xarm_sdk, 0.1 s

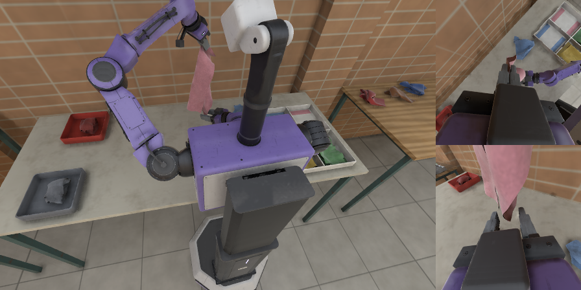R 509 39 952, 71 64 -29, 67 -74 0, 44. L 549 28 1295, 40 -43 -81, -84 -52 -14, 6. Base. Camera -306 190 1667, 63 -17 -76, -23 -97 3
right.set_servo_cartesian([509.1, 38.5, 952.1, 179.3, -72.9, 42.7])
right.set_gripper_position(397)
left.set_servo_cartesian([549.2, 28.4, 1295.3, -169.9, -34.7, -64.0])
left.set_gripper_position(52)
base.move(0.0, 0.0, 0.0)

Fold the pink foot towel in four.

right.set_servo_cartesian([509.0, 38.5, 952.1, 179.3, -72.9, 42.7])
left.set_servo_cartesian([549.0, 28.3, 1295.3, -170.1, -34.7, -63.9])
left.set_gripper_position(16)
base.move(0.2, 0.0, 0.0)
